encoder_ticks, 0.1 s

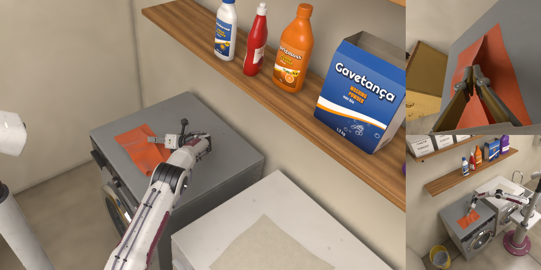R joints -33 72 47 -107 -71 104, 502 619 46, -37 84 -40, 82 9 -57, 1. Camera 10 -355 1117, 45 56 -69, 80 -60 4
1667,2873,2581,835,1245,3228,1

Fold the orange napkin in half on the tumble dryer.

1667,2869,2582,831,1253,3217,0
